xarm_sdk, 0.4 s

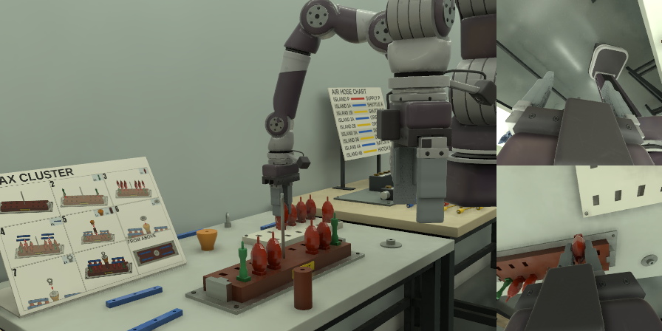R 381 -291 940, 0 -1 -100, -66 -75 1, 24. L 240 409 1093, 1 -1 -100, 0 -100 1, 94. Base. Camera 425 1041 1222, 3 -99 -12, -100 -3 -3
right.set_servo_cartesian([380.7, -290.8, 939.7, 179.4, -0.3, -41.3])
right.set_gripper_position(216)
left.set_servo_cartesian([240.3, 408.7, 1092.8, 179.6, -0.3, 0.0])
left.set_gripper_position(850)
base.move(0.0, 0.0, 0.0)

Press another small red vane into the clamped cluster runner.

right.set_servo_cartesian([427.0, -201.0, 935.8, 180.1, -0.2, -41.3])
right.set_gripper_position(0)
left.set_servo_cartesian([240.3, 409.0, 1092.7, 179.6, -0.4, 0.0])
